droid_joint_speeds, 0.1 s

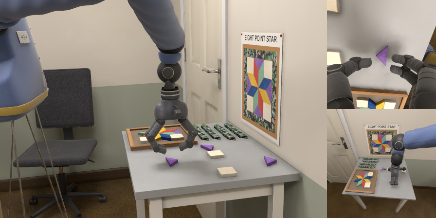R joints 99 39 -117 120 -68 -4 -19, 629 -178 45, 0 0 -100, -99 -14 0, 45, tips 0 -35 159, 15 33 160, -15 33 160. Torso joints 706. Base. Camera 536 -1298 446, 6 97 -22, 100 -7 -4

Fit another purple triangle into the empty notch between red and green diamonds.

[-0.02, -0.02, -0.07, -0.03, 0.07, -0.03, -0.02, 0.71, 0.000, 0.015, 0.000, 0.000, -0.024, 0.001, 0.000, -0.020, 0.001, -0.002, 0.000, 0.000, 0.00]
